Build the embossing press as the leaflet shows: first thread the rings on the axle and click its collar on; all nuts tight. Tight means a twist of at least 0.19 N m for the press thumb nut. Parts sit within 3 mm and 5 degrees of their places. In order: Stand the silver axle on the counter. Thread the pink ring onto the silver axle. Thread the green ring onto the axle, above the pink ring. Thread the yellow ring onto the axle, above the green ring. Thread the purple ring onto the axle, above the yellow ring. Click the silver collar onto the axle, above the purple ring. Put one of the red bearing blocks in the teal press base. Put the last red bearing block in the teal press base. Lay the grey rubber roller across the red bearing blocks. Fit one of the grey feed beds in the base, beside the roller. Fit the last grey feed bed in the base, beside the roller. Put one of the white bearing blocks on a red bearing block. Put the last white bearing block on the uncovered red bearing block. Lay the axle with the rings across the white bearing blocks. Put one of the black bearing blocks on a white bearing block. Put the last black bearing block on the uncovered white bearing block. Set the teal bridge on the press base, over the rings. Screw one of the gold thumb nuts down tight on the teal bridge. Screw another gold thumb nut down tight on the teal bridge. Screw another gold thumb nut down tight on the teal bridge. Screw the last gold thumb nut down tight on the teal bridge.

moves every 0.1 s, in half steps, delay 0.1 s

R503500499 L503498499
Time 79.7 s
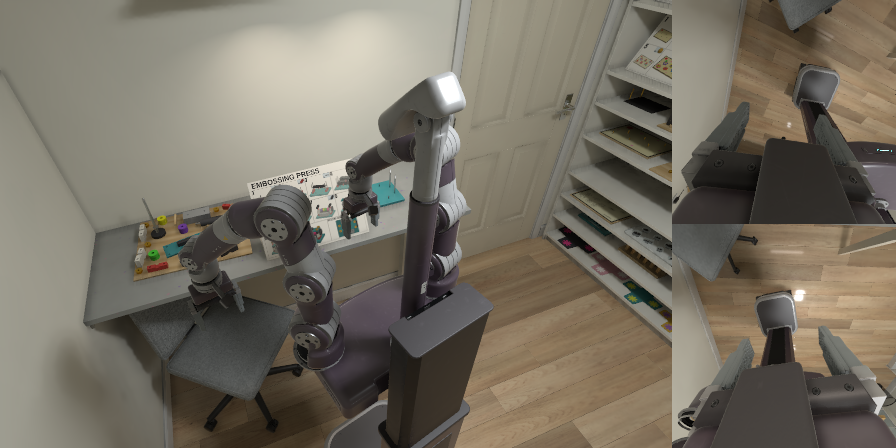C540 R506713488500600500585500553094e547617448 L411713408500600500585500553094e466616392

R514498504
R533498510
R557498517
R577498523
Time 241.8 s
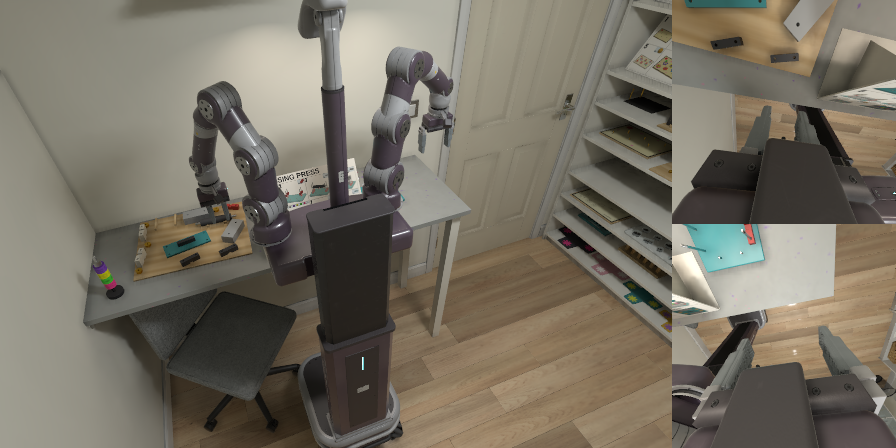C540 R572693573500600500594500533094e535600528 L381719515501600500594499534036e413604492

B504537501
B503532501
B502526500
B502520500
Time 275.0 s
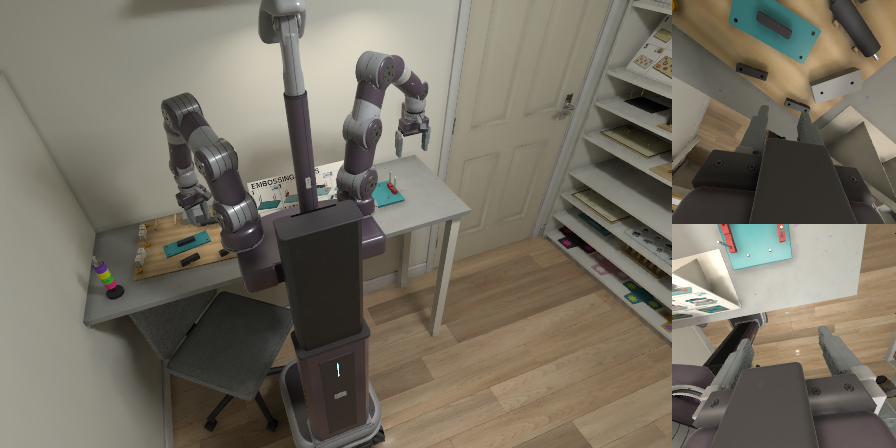C540 R556693570500600500594500534094e519600524 L361732533500600499565501576043e385616507

L490526549502468501500
L490526549502468501500
L492528550502466501500
L492528548502466501500
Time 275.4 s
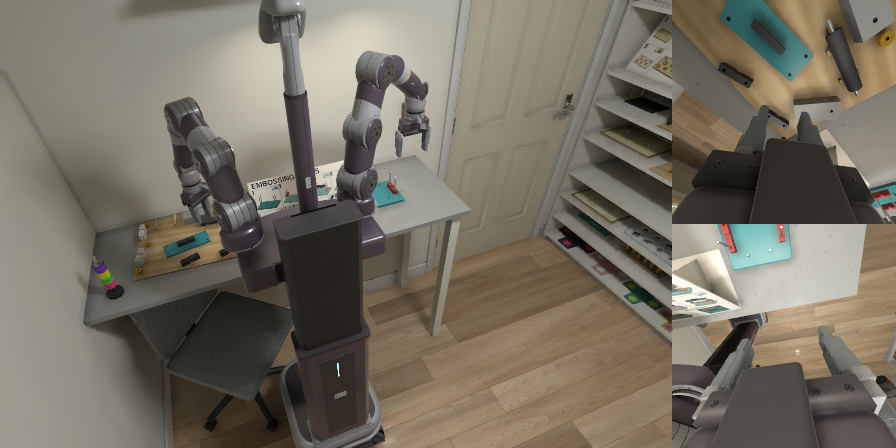C540 R556693570500600500594500534094e519600524 L359738544500600499543501590043e382624516

L493528546502468501500
L493530546502468501500
L493532546502468501500
L496532545502466501500
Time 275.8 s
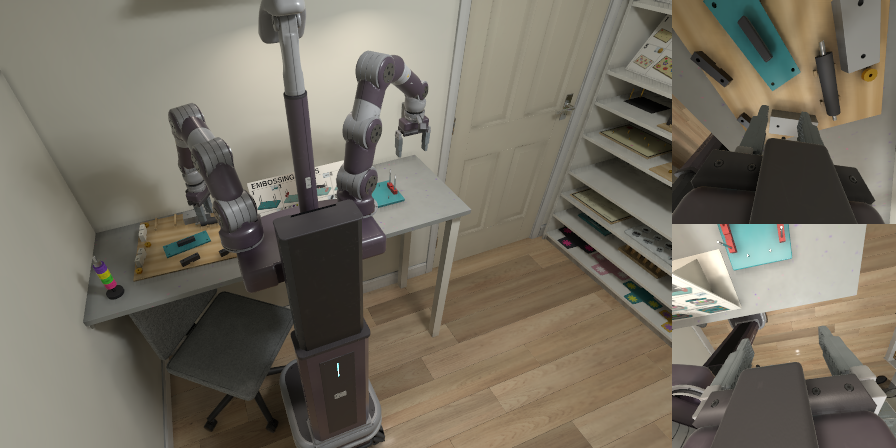C540 R556693570500600500594500534094e519600524 L358745555500600499519501598043e380632524

L496532545502466501500
L496532545502468501500
L498530546502468501500
L498530546504466501500
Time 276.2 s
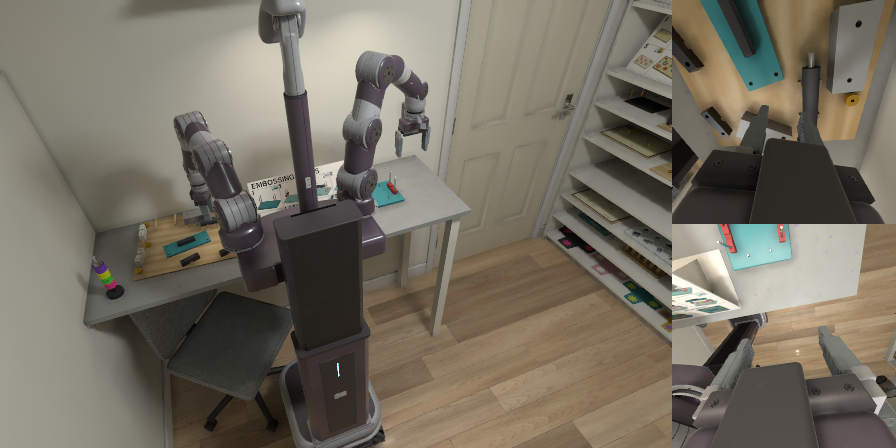C540 R556693570500600500594500534094e519600524 L357753565500600499494501600043e379641531

L496530543502468501500
L498522533502476501500
L499514521502486501500
L499504508502494501500
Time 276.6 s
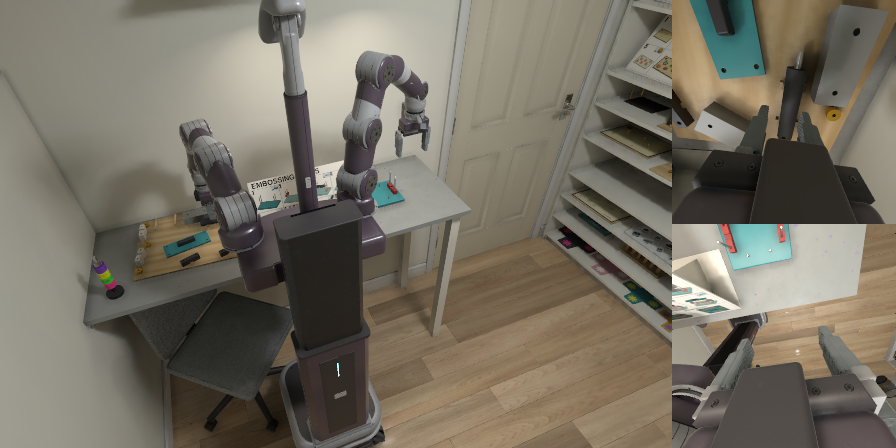C540 R556693570500600500594500534094e519600524 L357759574500600499474501596043e379649536

L498500499502498501500
L499498497
hold
hold
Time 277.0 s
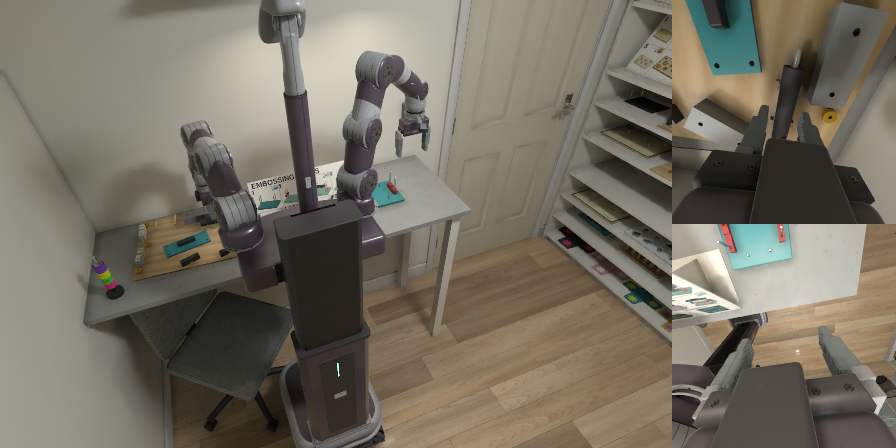C540 R556693570500600500594500534094e519600524 L356759575500600500472500596043e379649536

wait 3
L499498497
hold
hold
L499498497
hold
L499500497
L501504498
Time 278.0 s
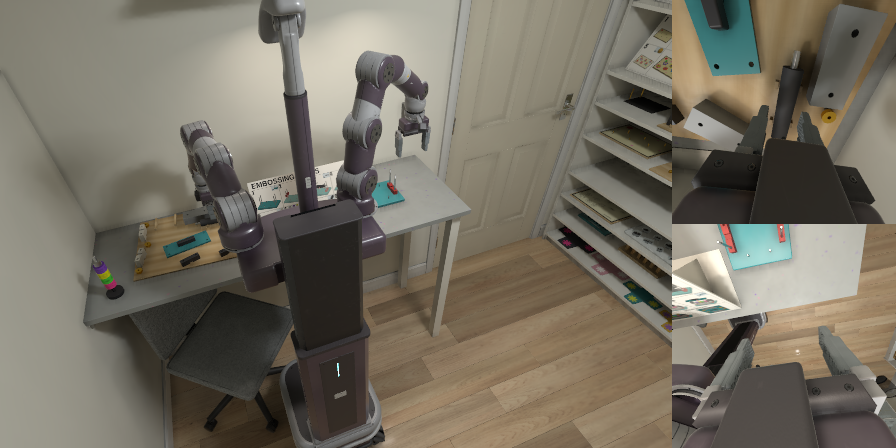C540 R556693570500600500594500534094e519600524 L356759575500600500472500596043e379649536

L501508498
L501508498
L500508500
L500510500
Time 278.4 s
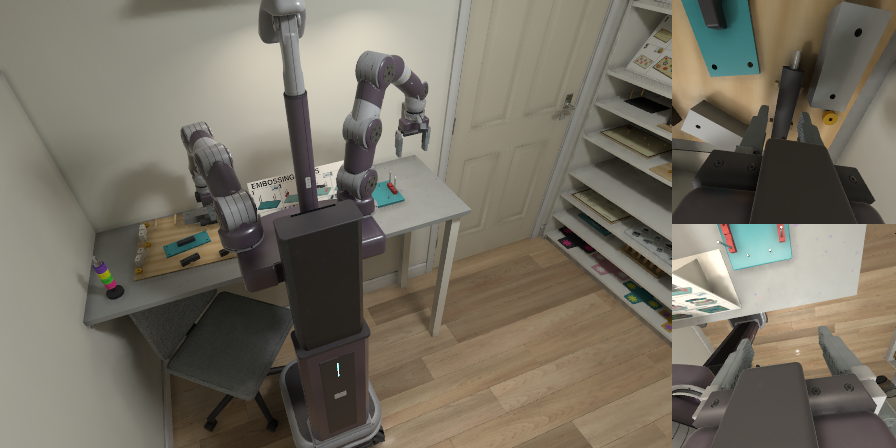C540 R556693570500600500594500534094e519600524 L356761575500600500472500596043e379651536

L501510498
L501510498
L501508498
L500508500
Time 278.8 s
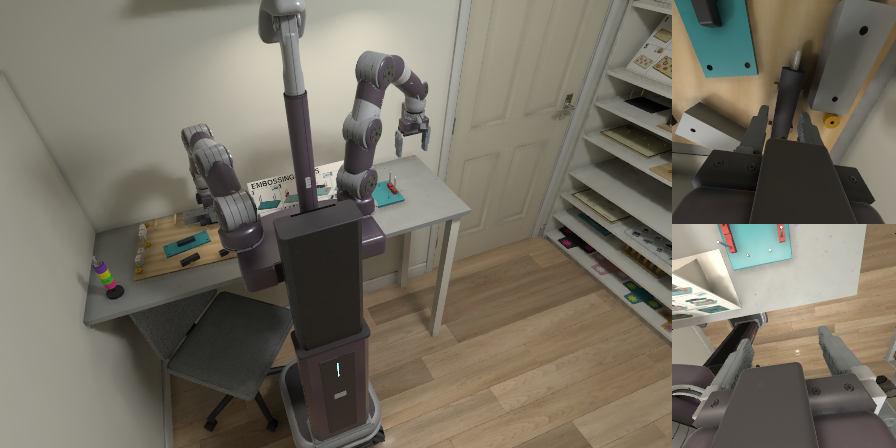C540 R556693570500600500594500534094e519600524 L356764575500600500472500596043e379653537

L500510500
L500510500
L501510498
L501508498
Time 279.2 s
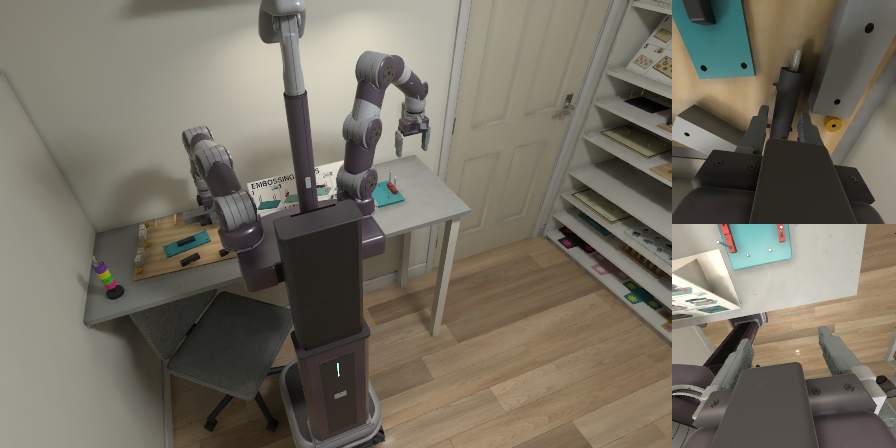C540 R556693570500600500594500534094e519600524 L356766575500600500472500596043e378655537

L501508498
L501510498
L501510498
hold
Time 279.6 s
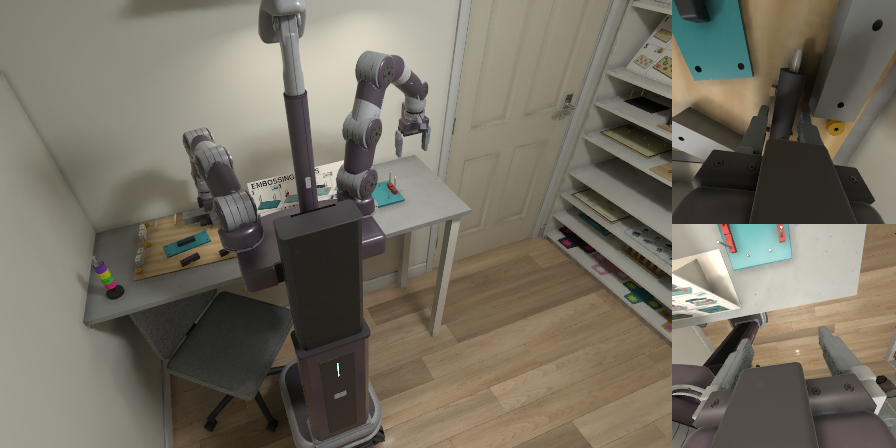C540 R556693570500600500594500534094e519600524 L357768575500600500472500596043e378657538

hold
hold
L499498497502500501460
L499498497502500501460
L501498498500500500466
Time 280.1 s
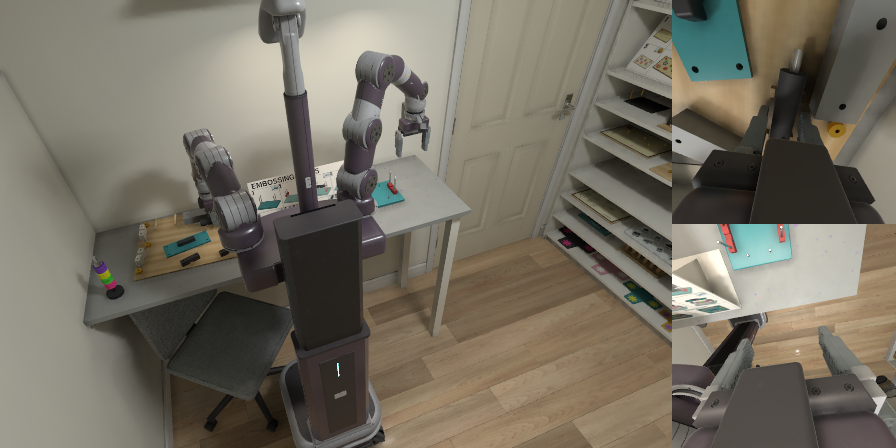C540 R556693570500600500594500534094e519600524 L356769575500600500472500596029e378657538

hold
hold
hold
L500492500
L500486500
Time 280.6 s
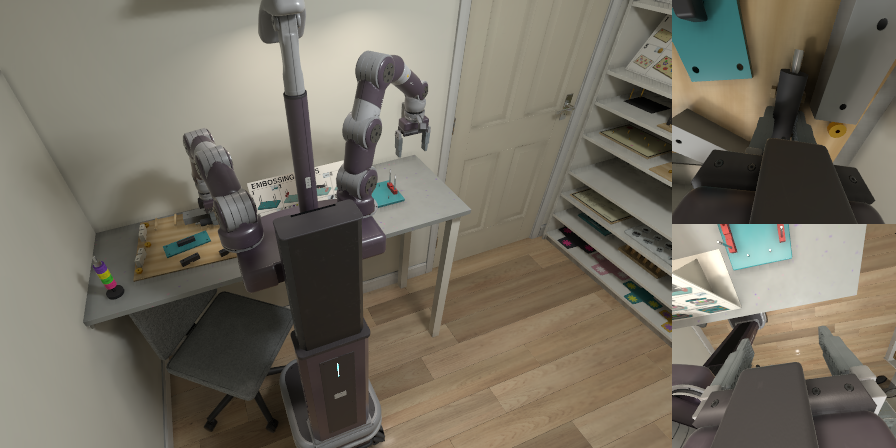C540 R556693570500600500594500534094e519600524 L357769575500600500472500596029e378657538

L499478497
L501470496
L501462496
L500458494
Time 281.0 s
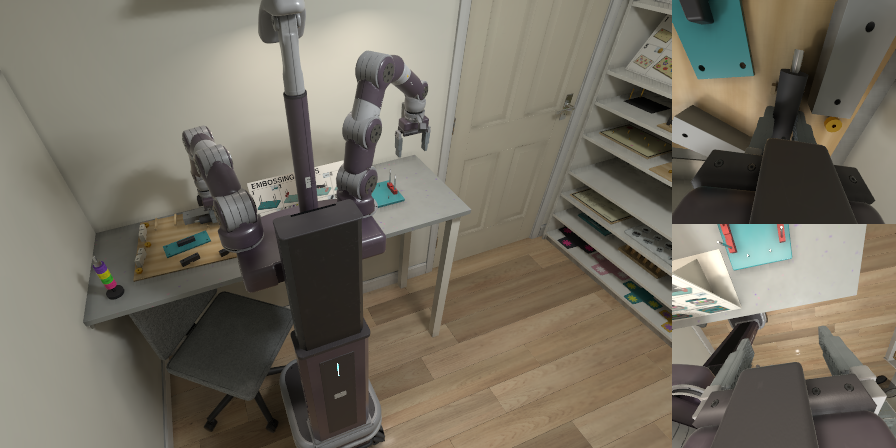C540 R556693570500600500594500534094e519600524 L357764576500600500472500596029e379652537

L499460485
L499462472501498498500
L500454456
L501446446500498500500
